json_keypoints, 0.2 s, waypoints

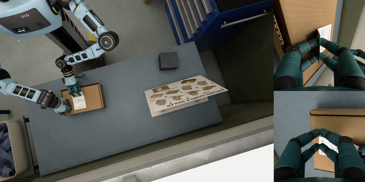R 553 1 141, 19 -2 -98, -98 7 -19, 0, tips 18 -4 131, 19 7 131, -19 6 130, -19 -6 131. L 477 66 108, 81 -7 -59, 58 -5 81, 0, tips 18 4 130, 19 -5 130, -19 -6 127, -19 4 130. Base. Camera 685 408 1110, -12 4 -99, 28 96 0
{"right": {"points": [530.2, 3.2, 259.2, 563.1, 0.5, 143.4, 543.6, 2.0, 139.5], "thumb": [18.3, -4.4, 130.9], "index": [18.6, 7.1, 131.2], "middle": [-18.6, 6.1, 130.5], "ring": [-18.6, -5.6, 130.9]}, "left": {"points": [379.9, 74.5, 178.2, 482.5, 65.8, 115.9, 470.8, 66.8, 99.7], "thumb": [18.4, 4.0, 130.2], "index": [18.6, -4.9, 129.5], "middle": [-18.6, -5.9, 127.3], "ring": [-18.6, 4.2, 129.9]}, "base": [0.0, 0.0, 0.000]}

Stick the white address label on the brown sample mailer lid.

{"right": {"points": [528.0, 3.4, 259.6, 562.0, 0.9, 144.1, 542.5, 2.4, 140.1], "thumb": [18.3, 2.3, 127.7], "index": [18.6, -3.0, 126.5], "middle": [-18.6, -2.9, 126.5], "ring": [-18.6, 4.1, 126.4]}, "left": {"points": [380.0, 75.3, 179.4, 481.8, 66.4, 115.8, 469.9, 67.4, 99.7], "thumb": [18.4, -8.0, 123.8], "index": [18.6, 11.9, 119.7], "middle": [-18.6, 9.7, 117.9], "ring": [-18.6, -14.8, 119.1]}}
